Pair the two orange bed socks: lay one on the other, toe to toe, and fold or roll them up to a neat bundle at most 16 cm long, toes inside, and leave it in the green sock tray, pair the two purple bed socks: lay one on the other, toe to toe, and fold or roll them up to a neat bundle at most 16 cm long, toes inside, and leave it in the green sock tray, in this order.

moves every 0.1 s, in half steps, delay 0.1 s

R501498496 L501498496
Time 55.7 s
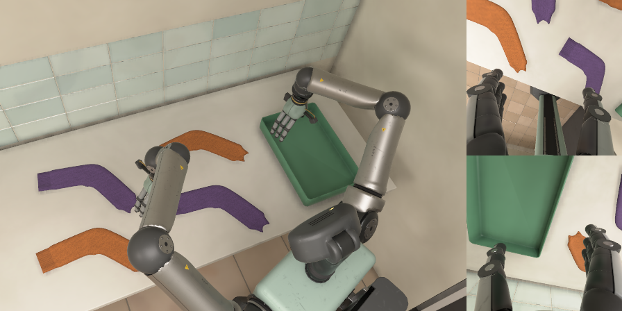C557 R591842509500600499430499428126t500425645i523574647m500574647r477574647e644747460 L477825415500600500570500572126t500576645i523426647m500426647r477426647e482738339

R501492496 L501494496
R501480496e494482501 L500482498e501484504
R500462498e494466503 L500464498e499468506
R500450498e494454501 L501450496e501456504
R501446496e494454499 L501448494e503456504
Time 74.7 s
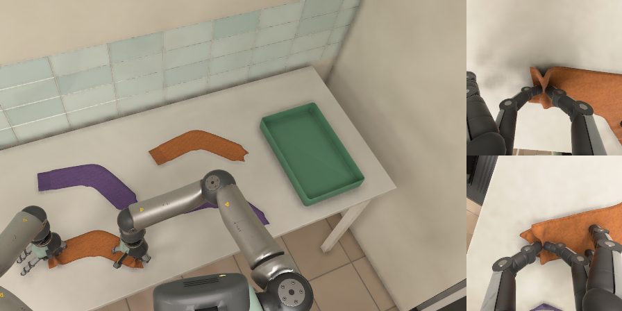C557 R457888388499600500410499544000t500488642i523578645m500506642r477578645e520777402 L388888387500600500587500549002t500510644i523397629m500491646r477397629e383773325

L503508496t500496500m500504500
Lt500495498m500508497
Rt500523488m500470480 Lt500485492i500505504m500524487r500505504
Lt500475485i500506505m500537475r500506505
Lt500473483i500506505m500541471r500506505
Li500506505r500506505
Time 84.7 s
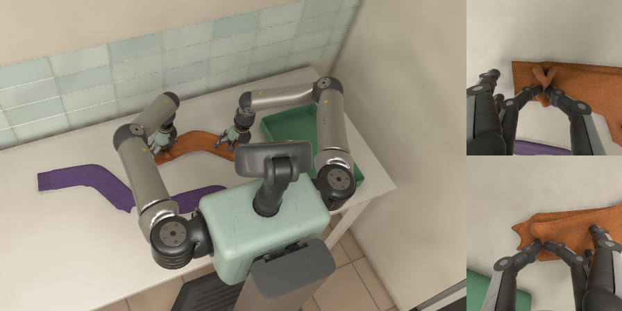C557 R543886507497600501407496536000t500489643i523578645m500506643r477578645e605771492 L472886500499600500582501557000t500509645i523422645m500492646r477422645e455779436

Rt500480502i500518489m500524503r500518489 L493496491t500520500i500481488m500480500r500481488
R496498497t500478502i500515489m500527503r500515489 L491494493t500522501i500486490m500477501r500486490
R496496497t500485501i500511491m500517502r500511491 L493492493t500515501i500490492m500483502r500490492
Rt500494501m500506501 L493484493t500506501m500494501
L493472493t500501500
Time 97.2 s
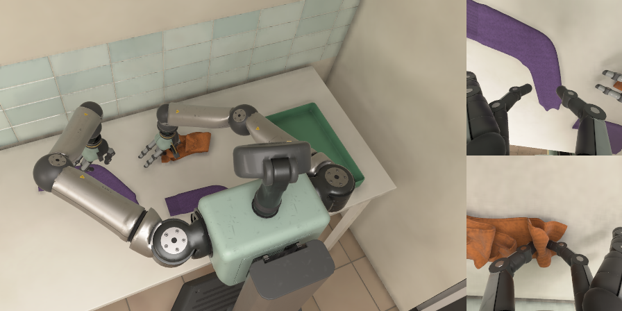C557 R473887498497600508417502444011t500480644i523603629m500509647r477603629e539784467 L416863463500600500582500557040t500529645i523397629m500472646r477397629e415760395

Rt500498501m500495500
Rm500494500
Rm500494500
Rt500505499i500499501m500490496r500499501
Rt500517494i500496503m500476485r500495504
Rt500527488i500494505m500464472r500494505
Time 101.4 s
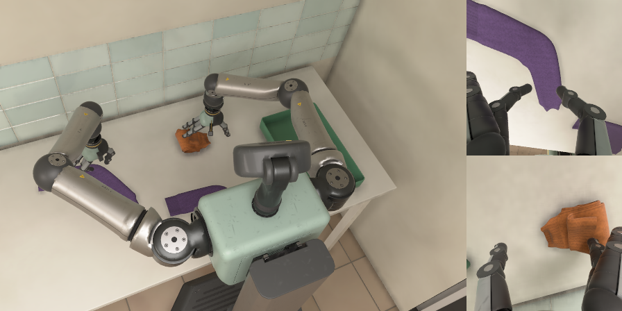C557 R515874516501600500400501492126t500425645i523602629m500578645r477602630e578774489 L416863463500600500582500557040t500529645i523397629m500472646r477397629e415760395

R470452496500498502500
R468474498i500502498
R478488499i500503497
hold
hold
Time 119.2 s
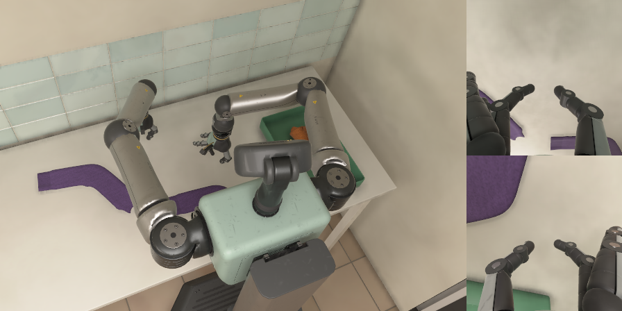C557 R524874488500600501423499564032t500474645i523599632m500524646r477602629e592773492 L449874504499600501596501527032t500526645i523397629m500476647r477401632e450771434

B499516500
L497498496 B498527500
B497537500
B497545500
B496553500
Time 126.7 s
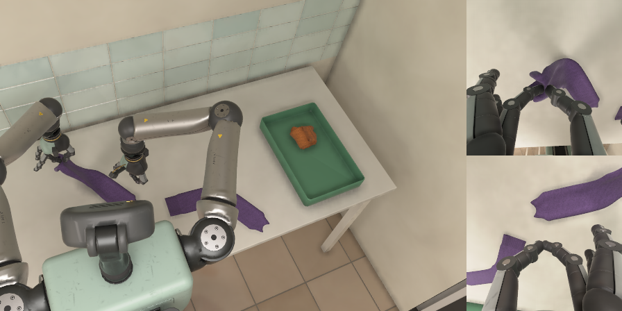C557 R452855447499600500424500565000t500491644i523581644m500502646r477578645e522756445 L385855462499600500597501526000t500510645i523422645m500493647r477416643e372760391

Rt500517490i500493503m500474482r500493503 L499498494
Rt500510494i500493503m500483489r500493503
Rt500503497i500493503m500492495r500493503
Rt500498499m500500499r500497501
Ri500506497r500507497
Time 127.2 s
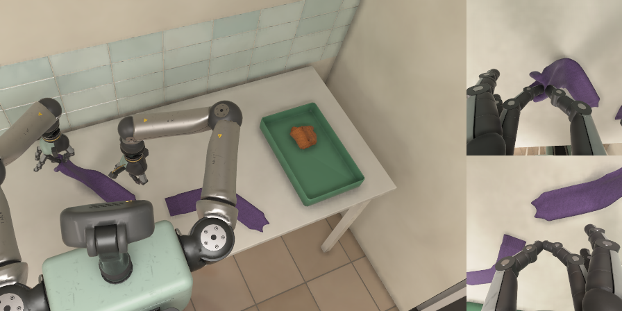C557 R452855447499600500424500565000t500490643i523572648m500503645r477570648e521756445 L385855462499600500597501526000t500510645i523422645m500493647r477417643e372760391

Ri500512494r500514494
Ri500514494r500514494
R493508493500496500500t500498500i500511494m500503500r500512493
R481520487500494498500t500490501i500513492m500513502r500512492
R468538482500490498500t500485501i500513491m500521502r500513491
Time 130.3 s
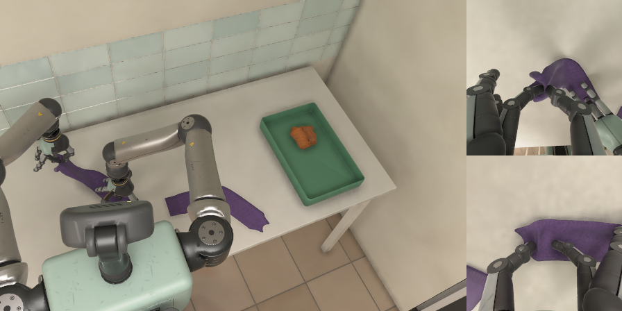C557 R439887442501600499411502545023t500478645i523602629m500519646r477602629e501775446 L385855462499600500597501526000t500510645i523422645m500493647r477417643e372760391

R496502499m500497501
R496502499t500504500m500497501
R496502499t500504501m500497501
R496504499t500504500m500496500
R496504499t500504500m500496500
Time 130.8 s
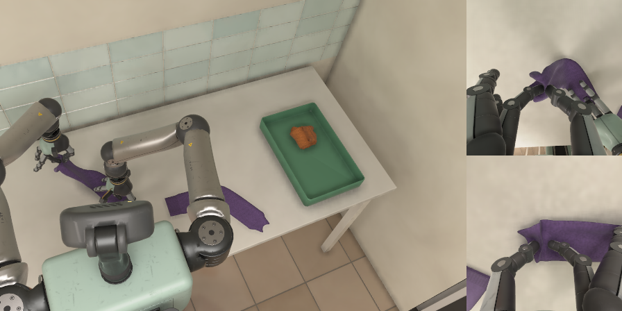C557 R438887443501600499411502545011t500484645i523602629m500513646r477602629e500775446 L385855462499600500597501526000t500510645i523422645m500493647r477417643e372760391

R496504499t500505500m500496500
R498504500m500497501
Rt500504501m500497501
Rt500504500m500496500
Rt500505500m500495500
Rt500500499m500495500
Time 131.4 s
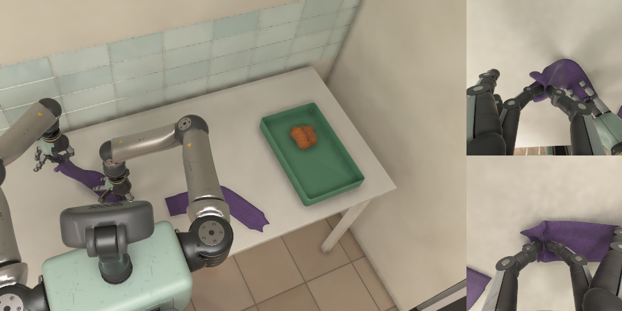C557 R437887443501600499411502545001t500489646i523602629m500508647r477602629e499775446 L385855462499600500597501526000t500510645i523422645m500493647r477417643e372760391

Rt500507497i500499501m500491496r500499501
R502506498t500518491i500495504m500475485r500495504
R504502499t500528484i500494505m500463473r500494505
R508486497t500530482i500494505m500461470r500494505 L504498499
R514464498i500494505m500461471r500494505e514474502 L506498501e511504506
R521440497i500494505r500494505e524458503 L510498501
R529424496i500493505r500493505e534454502 L512498500
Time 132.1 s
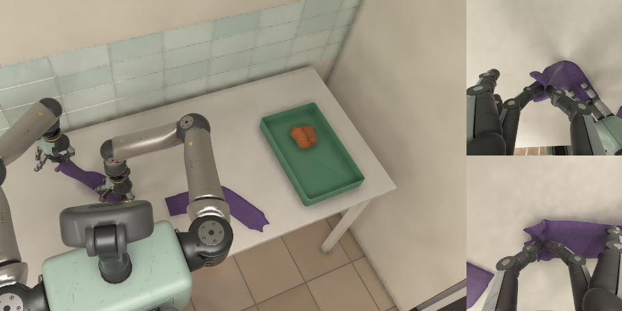C557 R438884443501600499411502545000t500489645i523596635m500506646r477596635e501772446 L385855462499600500597501526000t500510645i523422645m500493647r477417643e373760392

R539420495i500494504e548450502 L518498500
R549420494e555450499 L522498503
R557424495i500496502r500497502 L525498507
R563430494i500496502r500497502 L525498507
R553444495i500496502 L522498505
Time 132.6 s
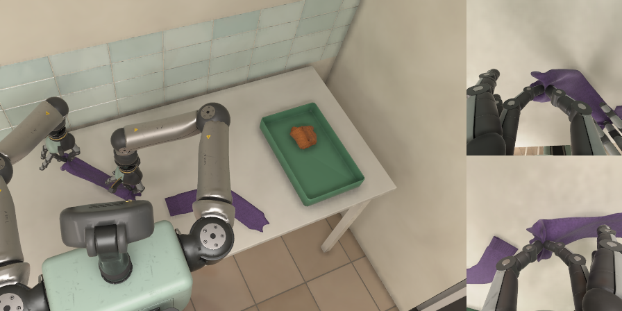C557 R450864442501600499411501545000t500489645i523587641m500506646r477588640e515759446 L390855464499600500596501526000t500510645i523422645m500493647r477417643e377761393

R537462495i500495502 L514498502
R517480496i500495502
R502492498i500495502
R498498498
Ri500498501
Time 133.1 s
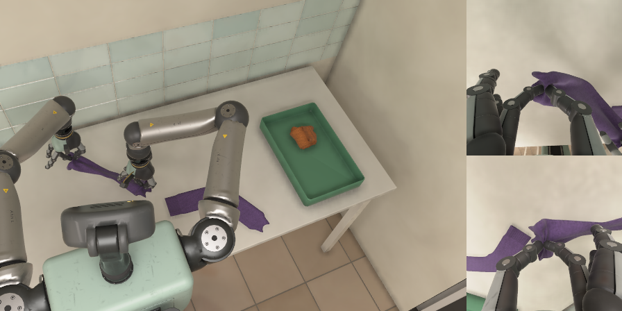C557 R459855442501600499411502545000t500489645i523580644m500506646r477586642e525754445 L394855465499600500597501526000t500510645i523422645m500493647r477417643e380761394

L501498496
hold
R501498496
hold
hold
hold
L501498496
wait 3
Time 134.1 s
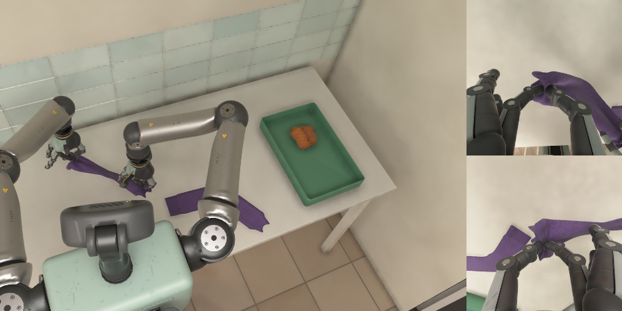C557 R459855442502600499411502545000t500489645i523578645m500506646r477586642e525754445 L394855465499600500597501526000t500510645i523422645m500493647r477417643e380761394

hold
B498495500
B494487500
B490478500
R508498497 B486469499
B482459499
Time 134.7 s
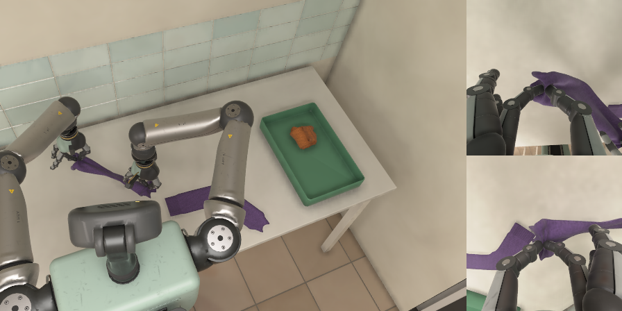C557 R465855442502600499411502545000t500489645i523578645m500506646r477586642e531754445 L400855465500600500597500526000t500510645i523422645m500493647r477417643e385761394

B478452500
B476448500
B474443499
B472440499
B471438500
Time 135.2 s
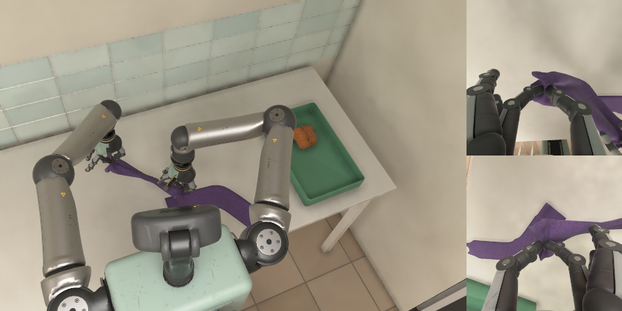C557 R500855441502600499411502545000t500489645i523578645m500506646r477586642e567754444 L435855465499600500597501526000t500510645i523422645m500493647r477417643e421761394

B472438500
B473441499
B475445499
B477449499
B480455500
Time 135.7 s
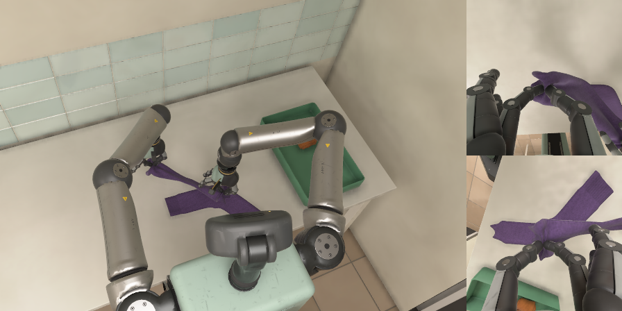C557 R532855441501600499411502545000t500489645i523578645m500506646r477586642e595754443 L467855465499600500597501526000t500510645i523422645m500493647r477417643e450761394

B483464500
B487472500
B491481500
B496491500
hold
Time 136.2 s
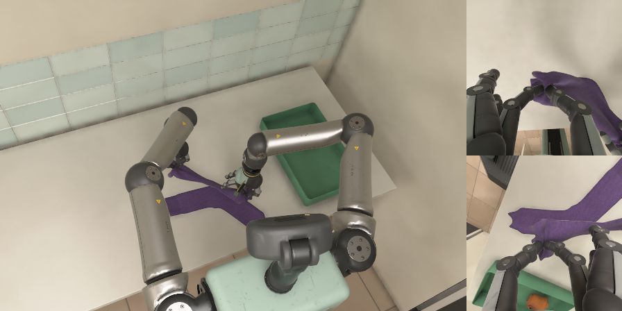C557 R550855441501600499411502545000t500489645i523578645m500506646r477586642e615754443 L485855464499600500597501526000t500510645i523422645m500493647r477417643e470761393

hold
hold
hold
hold
R503498496
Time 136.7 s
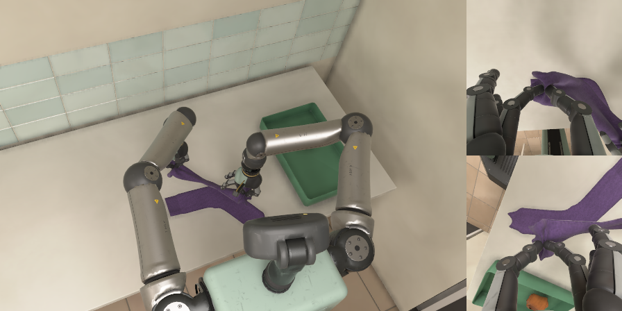C557 R549855441502600499411502545000t500489645i523578645m500506646r477586642e616754443 L484855464499600500597501526000t500510645i523422645m500493647r477417643e470761393

hold
hold
R511498508502504500500 L508498497502498500500
R529498522502506502500 L520498501504496501500
R552498537501510504500 L534496502504494499500
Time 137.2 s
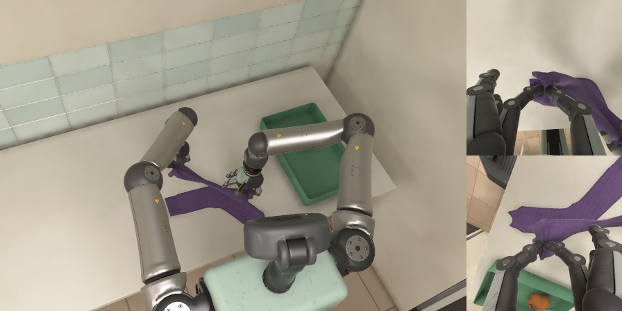C557 R551855442501600500412501547000t500489645i523578645m500506646r477586642e617754443 L486855465499600501596501527000t500510645i523422645m500493647r477417643e470761393

R564502549503516504500 L546500504506492499500
R566512549503516504500 L548512504506490501500
R558524538502512502500e550514488 L542524500504492501500
R539536509502508500500 L526538483500494498500
R517542480502504500500 L510546467
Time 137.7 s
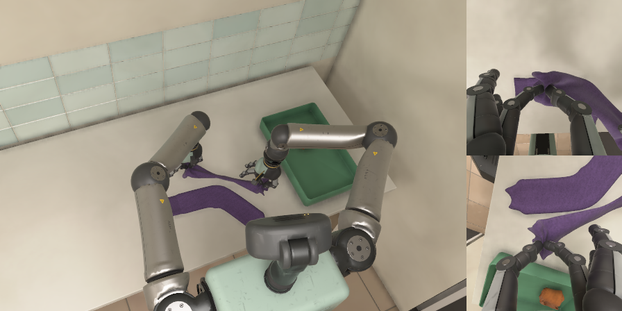C557 R566859454498600501418497557000t500489645i523578645m500506646r477586642e634757439 L497859466499600505594499533000t500510645i523422645m500493647r477417643e474763395

R502544458 L498548453498498500500
R495542449 L495544447496500499500
R495542449 L495542449496500499500
R494540455 L494542455496500499500
R493542459 L491544461
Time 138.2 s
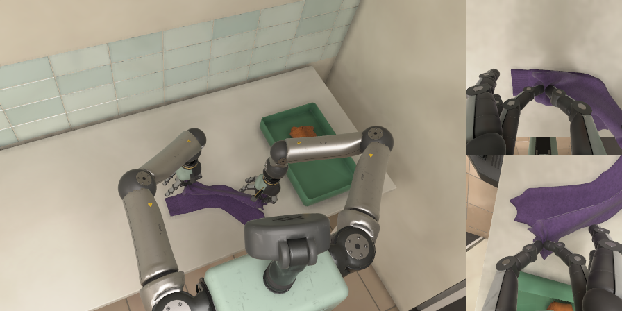C557 R567871443497600502418497558000t500489645i523578645m500506646r477586642e634764440 L497872454499600502594500534000t500510645i523422645m500493647r477417643e466769393

R489542462500502500500e470520510 L489544464498500500500
R488540468e468518510 L488540468498500500500
R490538470e473524509 L488538470
R491534477e479526507 L489534474
R490528481e483522506 L490528481
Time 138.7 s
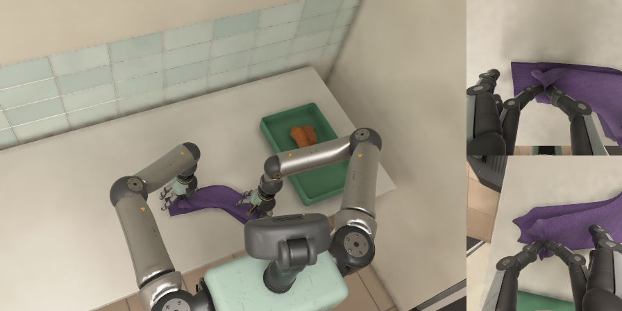C557 R564882434498600502419497558000t500489645i523578645m500506646r477586642e629770443 L494883446500600500594501534000t500510645i523422645m500493647r477417643e460775390

R496516487e490516501 L496518487
hold
R500498498
hold
hold
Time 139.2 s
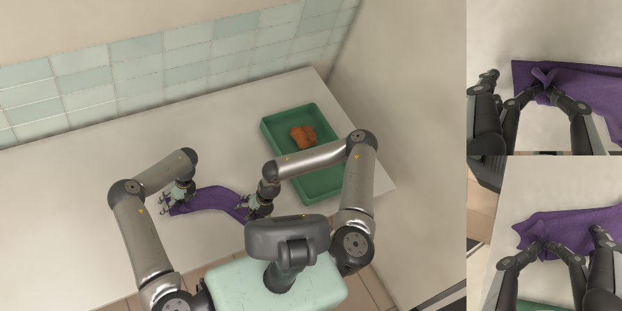C557 R563885433497600502419497558000t500489645i523578645m500506646r477586642e627773443 L493886444500600500594501534000t500510645i523422645m500493647r477417643e458778389

hold
R498498498
R498498500
hold
R498498498
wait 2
R498498498t500525486i500502499m500465476r500502499 L497496496t500476486i500498499m500537474r500494496
Rt500508494i500511494m500486490r500508495 L493496495t500492494i500489494m500516489r500493495
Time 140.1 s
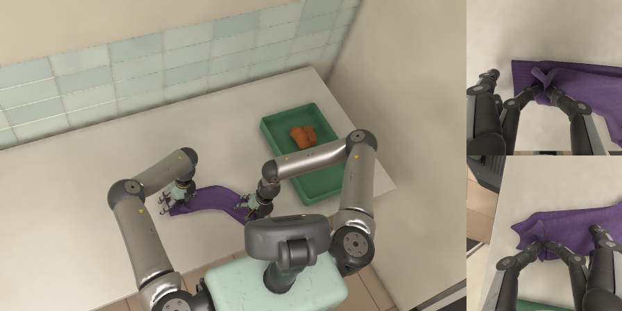C557 R563885433497600502419497558000t500489645i523578645m500506646r477586642e626773443 L493886444500600500594501534000t500510645i523422645m500493647r477417643e458778389

R496498499t500487499i500518490m500513499r500514489 L491496495t500512499i500481488m500489498r500487491
Rt500479500i500517489m500524501 L491496495t500519500i500483489m500479500r500482487
R496498499t500477501i500513491m500527502r500509492 L491494495t500521501i500488492m500475501r500483487
Rt500486501i500509493m500516502 L493492493t500513501i500493495m500485502r500490491
Rt500494500m500505500 L493484493t500505500i500495496m500495500r500496496
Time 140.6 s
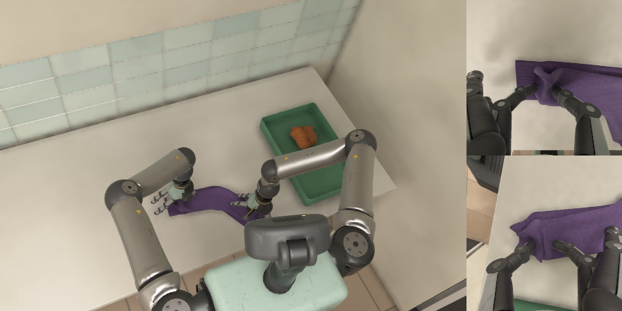C557 R562885433497600502419497558034t500474645i523597634m500525646r477596635e626773443 L491886443500600500594501535030t500525645i523402633m500477646r477402633e457777388

Rt500499500r500506495 L491472495i500498498r500498498
Rr500506495 L489458494m500501500
Rr500506494 L487448492
Rr500503497 L487454492
Rr500502498 L491466495
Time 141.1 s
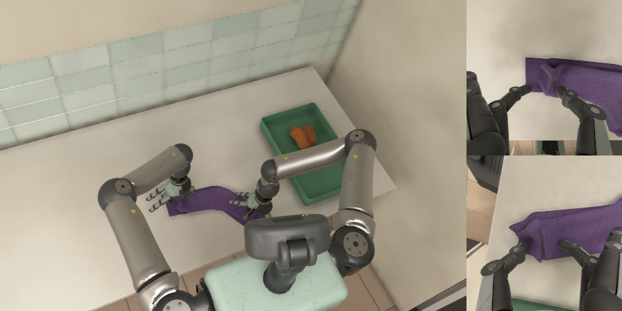C557 R562885433497600502419497558044t500468645i523602630m500530646r477601631e626773443 L489877442500600500594500534040t500530645i523398630m500472646r477397629e453771386

Rr500502498 L497480496
hold
Rr500504497
hold
R500498498500500498500r500502498
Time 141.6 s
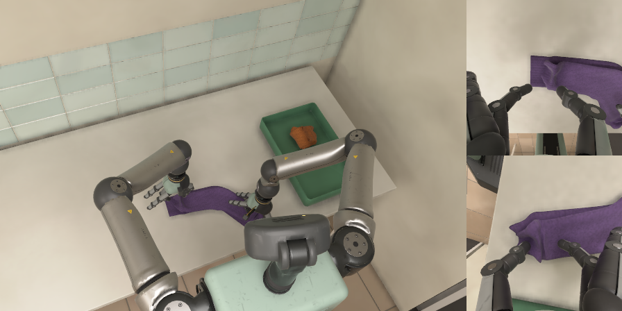C557 R562885433497600502419497558044t500468645i523602630m500530646r477600631e626773443 L488873442500600500594500534040t500530645i523398629m500472646r477397629e451769385

R498506498499500496500
R498514498497500494500
hold
hold
Rm500500501
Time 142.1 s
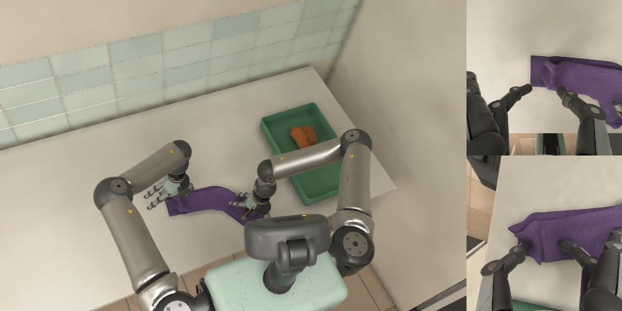C557 R562887433501600500419500558044t500468645i523602630m500530646r477602629e623774444 L488873442500600500594500534040t500530645i523398629m500472646r477397629e451769385

hold
R500502498m500500501
R500504498
hold
R502504498
hold
R502504498498500500500m500501501
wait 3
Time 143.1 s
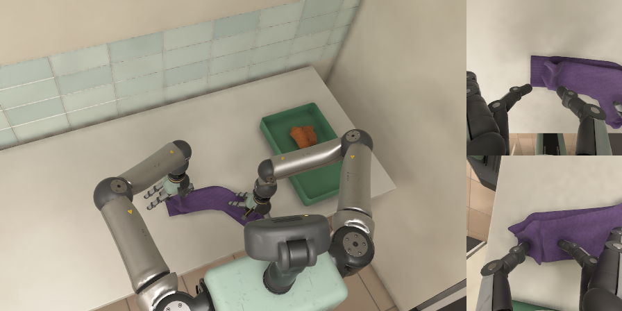C557 R562887433500600500419500558044t500468645i523602630m500530646r477602629e623774444 L488873442500600500594500534040t500530645i523398629m500472646r477397629e451769385

Rt500503500m500497501
Rt500505500m500496500
Rm500496500
Rt500505500m500495500
Rt500505500
Rt500505500
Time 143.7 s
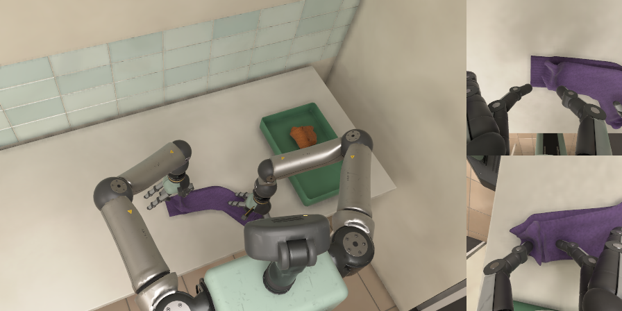C557 R562887433500600500419500558035t500473645i523602630m500526646r477602629e623774444 L488873442500600500594500534040t500530645i523398629m500472646r477397629e451769385

Rt500505500m500496501
Rt500505500
Rt500505500m500496500
Rt500505500m500496500
Rt500504500m500496500
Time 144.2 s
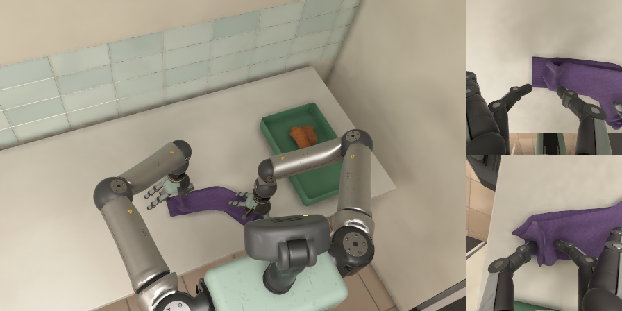C557 R562887433500600500419500558025t500480645i523602630m500522646r477602629e623774444 L488873442500600500594500534040t500530645i523398629m500472646r477397629e451769385

Rt500504500
Rt500504500m500497501
Rt500504500m500497501
Rt500504500m500497501
Rt500504500m500496500
Rt500504500m500496500
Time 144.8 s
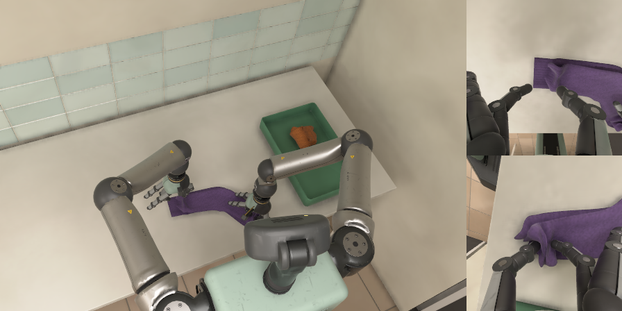C557 R562887433500600500419500558015t500485645i523602630m500518646r477602629e623774444 L488873442500600500594500534040t500530645i523398629m500472646r477397629e451769385

Rt500504500
Rt500504500m500497501
Rt500504500m500497501
Rt500504500m500496500
Rt500505500m500496500
Rt500505500m500501500
Rt500501499m500499500
Rt500511494i500499501m500483493r500497502
Rt500520488i500496503m500468483r500494505
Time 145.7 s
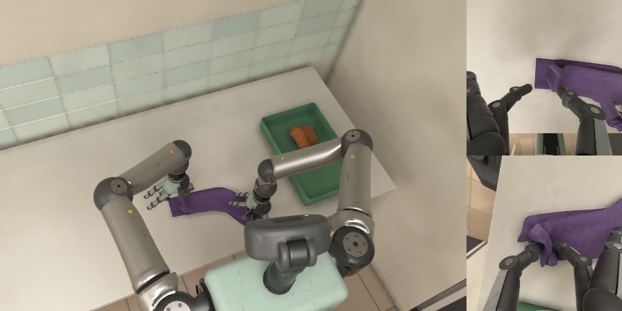C557 R562887433500600500419500558005t500492645i523602630m500515646r477602629e623774444 L488873442500600500594500534040t500530645i523398629m500472646r477397629e451769385

Rt500527483i500493506m500460474r500494505
Ri500494505r500494505
R498494500i500494505r500494505 L493496495
R494480501i500494505r500493505 L479494489
R485462508500498500500r500493504 L460492481
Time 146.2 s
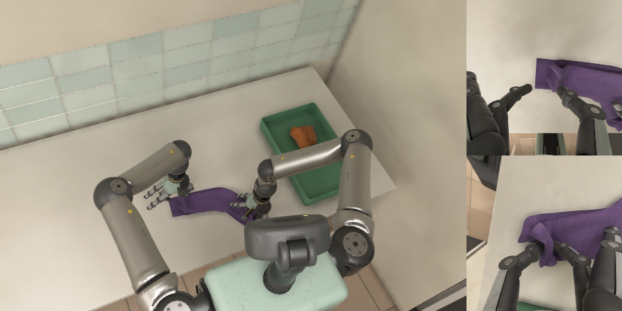C557 R562887433500600500419500558001t500493644i523595636m500512645r477594636e623774444 L487872442500600500594500534040t500530645i523398629m500472646r477397629e451768385

R472446514500496500500i500497502r500494504 L443488470
R459440523500492500500i500499501r500493504 L430486467502500500500
R445446531500486500500r500493504e455464506 L424484464
R437454536500482500500r500496502e443466505 L422484464
R433462538500480500500r500497501 L418484463
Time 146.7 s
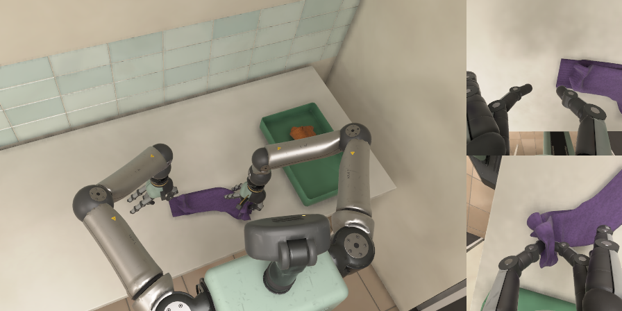C557 R554874439500600499415500553001t500493644i523588641m500512645r477584643e618766445 L472869435499600501594500535040t500530645i523398629m500472646r477397629e439765376

R433474534500478498500r500497501 L418486461
R429482531502476500500r500497501 L420480463
R431506521502474500500r500497501 L420484461e468484455
R431528515500472500500 L422484464
R436544510500474500500 L428484466500500502500
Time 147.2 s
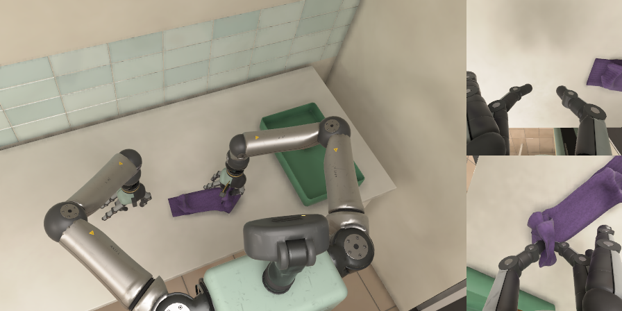C557 R535869448501600500406501534001t500493644i523589640m500512645r477579645e600763445 L450866425500600500594500535040t500530645i523398629m500472646r477397629e427762361

R445552507502482502500 L434486467
R459546505502490502500 L449488475
R473538503502494500500 L464490483
R486526502 L481492489
L493496493
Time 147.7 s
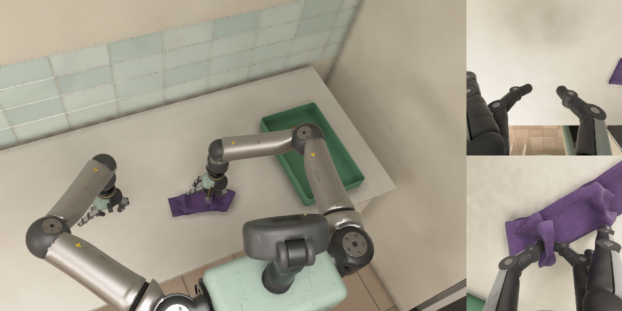C557 R521881450501600500402501519001t500493644i523589640m500512645r477577645e584771443 L433863418499600500594501534040t500530645i523398629m500472646r477397629e421760351

R504500501500500502500
hold
hold
hold
hold
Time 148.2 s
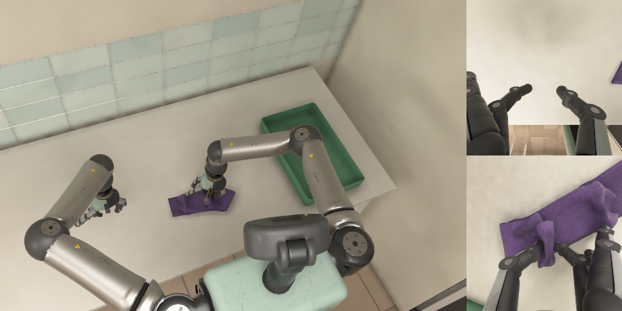C557 R520883450501600500402501519001t500493644i523589640m500512645r477577645e584772443 L432862417499600500594501535040t500530645i523398629m500472646r477397629e421760350

R504500499 L504498501
hold
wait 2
R500496500t500526484m500462476
R498494500t500515490i500503497m500473485r500507497
R496492499t500494498i500506495m500496497r500517491
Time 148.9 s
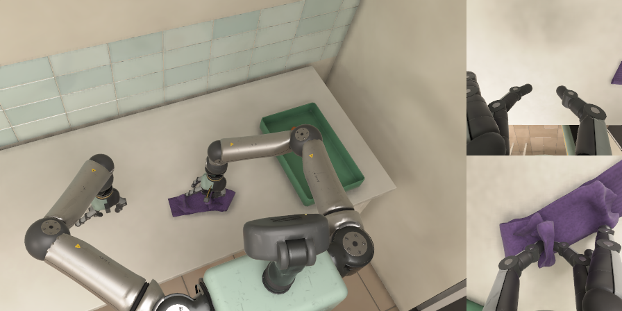C557 R520883450501600500402501519001t500493644i523589640m500512645r477577645e584772443 L432862418499600500594501535040t500530645i523398629m500472646r477397629e421760351

R498494500t500479500i500512490m500514501r500519489
R498494500t500477501i500512491m500518502r500515490
R498492500t500481501m500518502r500509493
R496478499t500491501m500508501r500505495
R492462499500498500500t500497500m500502500r500504497e490474497
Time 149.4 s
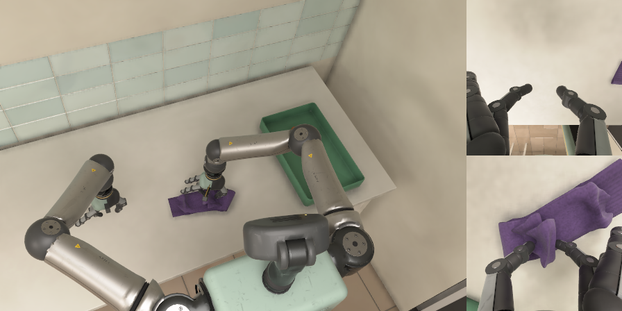C557 R519881450501600500402501519036t500473645i523602630m500526647r477599632e583772443 L432862418499600500594501535040t500530645i523398629m500472646r477397629e421760351

R476448495500488498500m500499500r500503497
R459442489500478498500r500503497
R446458485500472500500 L502498498
R442480484500466500500
R442496484500464500500
